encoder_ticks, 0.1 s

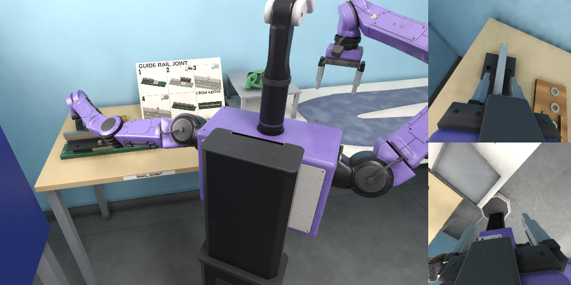R joints 158 38 69 106 101 126 -162, 336 -125 1169, 0 0 -100, 0 -100 0, 94. L joints 148 108 56 41 -91 -60 1, 266 948 849, 42 52 -74, 78 -63 0, 42. Torso joints 653. Base. Camera -576 -134 1527, 75 35 -56, 42 -91 -1
3846,2485,2829,3252,3198,3478,208,94,3730,3277,2684,2510,1017,1366,2057,42,653,0,0,2048

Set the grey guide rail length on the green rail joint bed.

3846,2485,2829,3252,3198,3478,208,94,3732,3275,2680,2507,1021,1368,2053,42,653,0,0,2048
